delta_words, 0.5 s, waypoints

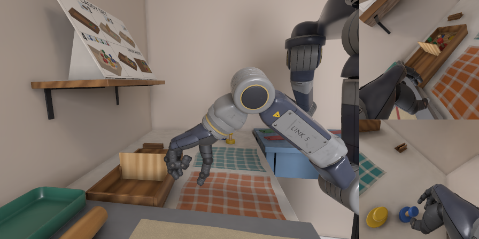R 228 231 1125, 0 100 0, -98 0 21, 25, tips 15 19 124, 15 74 125, 7 44 74, -10 40 66, -21 40 59. L 15 208 445, -9 99 6, 86 10 -50, 41, tips 15 -19 124, 23 -75 125, 6 -75 125, -10 -40 66, -22 -39 60. Base. Camera 1114, -1 17 99, 100 3 0

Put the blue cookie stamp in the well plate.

R down 20 tipaway 0 close 9t500505500i500493500m500500500r500501499l500500500 L down 1 near 1 tipaway 0 open 1t500500500i500500500m500500500r500500499l500500501 B500500500
